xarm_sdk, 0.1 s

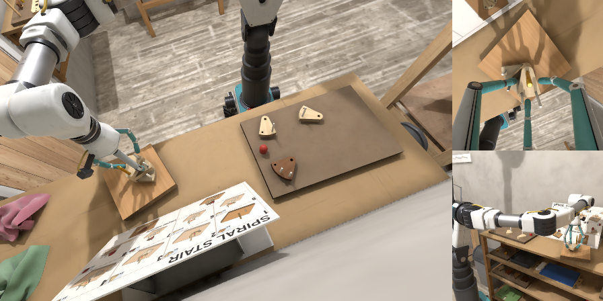R 541 -515 76, -8 -3 -100, -73 -68 8, 55, tips 0 -34 199, 29 17 200, -29 17 199. Base. Camera 828 -222 621, -44 -2 -90, 16 98 -10
arm.set_servo_cartesian([540.8, -515.2, 75.5, 175.2, 2.0, -47.0])
arm.set_gripper_position(266)
arm.move_thumb(0.0, -33.6, 199.0)
arm.move_index(29.4, 16.8, 199.6)
arm.move_middle(-29.2, 17.1, 199.2)
base.move(0.0, 0.0, 0.0)

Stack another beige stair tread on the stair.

arm.set_gripper_position(222)
arm.move_thumb(0.0, -29.6, 199.0)
arm.move_index(24.4, 14.8, 199.6)
arm.move_middle(-25.1, 15.1, 199.2)
base.move(0.0, 0.1, 0.0)
